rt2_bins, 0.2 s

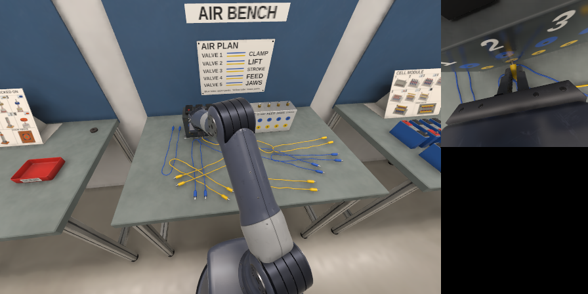R 708 174 57, 50 0 -87, 0 -100 0, 12. Base. Camera 21 145 657, 69 -8 -72, -11 -99 0

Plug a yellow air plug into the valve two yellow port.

0 135 128 129 128 128 126 255 128 128 128
